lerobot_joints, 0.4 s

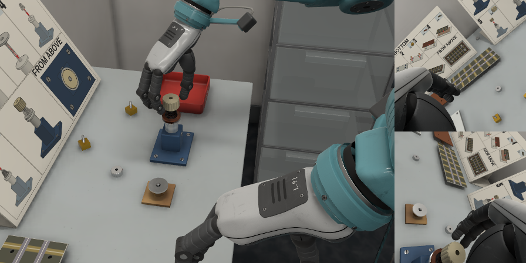R joints 30 38 -24 93 58 -68 -22, 510 -258 121, -1 -1 -100, 74 67 -1, 39, tips 15 20 124, 24 75 125, 6 74 125. L joints 16 0 -22 139 -11 -115 16, 387 135 228, 0 0 -100, -100 0 0, 96, tips 15 12 123, 21 -106 124, 4 -106 125. Torso joints 367. Base. Camera 427 378 614, 4 -75 -66, -100 -7 1
{"right_j1.pos": 30.4, "right_j2.pos": 38.0, "right_j3.pos": -23.5, "right_j4.pos": 93.1, "right_j5.pos": 57.6, "right_j6.pos": -68.4, "right_j7.pos": -22.1, "right_grip.pos": 41, "right_thumb_x.pos": 15.2, "right_thumb_y.pos": 19.8, "right_thumb_z.pos": 124.5, "right_index_x.pos": 23.9, "right_index_y.pos": 74.6, "right_index_z.pos": 125.3, "right_middle_x.pos": 5.8, "right_middle_y.pos": 73.8, "right_middle_z.pos": 125.5, "left_j1.pos": 16.4, "left_j2.pos": -0.4, "left_j3.pos": -22.5, "left_j4.pos": 139.1, "left_j5.pos": -10.8, "left_j6.pos": -115.1, "left_j7.pos": 15.7, "left_grip.pos": 100, "left_thumb_x.pos": 15.1, "left_thumb_y.pos": 12.0, "left_thumb_z.pos": 123.1, "left_index_x.pos": 21.2, "left_index_y.pos": -105.7, "left_index_z.pos": 124.2, "left_middle_x.pos": 4.1, "left_middle_y.pos": -106.2, "left_middle_z.pos": 125.3, "t1.pos": 367.3, "forward.pos": 0.0, "left.pos": 0.0, "turn_left.pos": 0.0}

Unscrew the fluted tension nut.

{"right_j1.pos": 23.1, "right_j2.pos": 25.6, "right_j3.pos": -20.7, "right_j4.pos": 106.0, "right_j5.pos": 10.8, "right_j6.pos": -82.5, "right_j7.pos": 34.9, "right_grip.pos": 40, "right_thumb_x.pos": 15.5, "right_thumb_y.pos": 19.4, "right_thumb_z.pos": 124.5, "right_index_x.pos": 23.6, "right_index_y.pos": 73.7, "right_index_z.pos": 125.3, "right_middle_x.pos": 6.8, "right_middle_y.pos": 73.8, "right_middle_z.pos": 125.5, "left_j1.pos": 16.4, "left_j2.pos": -0.4, "left_j3.pos": -22.5, "left_j4.pos": 139.1, "left_j5.pos": -10.8, "left_j6.pos": -115.1, "left_j7.pos": 15.7, "left_grip.pos": 100, "left_thumb_x.pos": 15.1, "left_thumb_y.pos": 12.0, "left_thumb_z.pos": 123.1, "left_index_x.pos": 21.2, "left_index_y.pos": -105.7, "left_index_z.pos": 124.2, "left_middle_x.pos": 4.1, "left_middle_y.pos": -106.2, "left_middle_z.pos": 125.3, "t1.pos": 367.2, "forward.pos": 0.1, "left.pos": 0.0, "turn_left.pos": 0.0}
